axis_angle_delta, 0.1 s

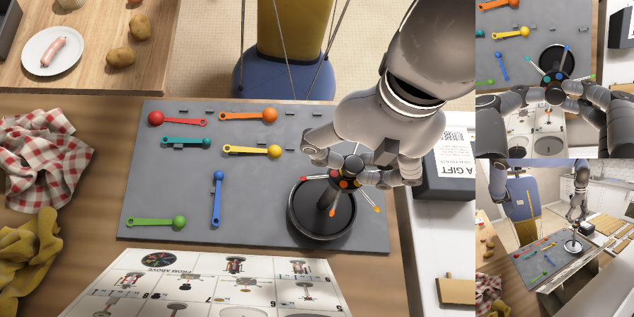R 843 154 1102, 4 -3 -100, 4 100 -3, 20, tips 0 -24 158, 15 19 159, -15 19 160. Base. Camera 1040 48 1555, -37 -12 -92, -21 98 -5

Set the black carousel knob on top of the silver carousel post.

position: 0.0 0.0 -0.3; rotation: -0.02 0.00 -1.00 24.4; gripper: 0.5; thumb: 0.0 0.7 -0.3; index: 0.0 -0.6 -0.2; middle: 0.0 -0.4 -0.1
base: 0.0 0.0 0.0
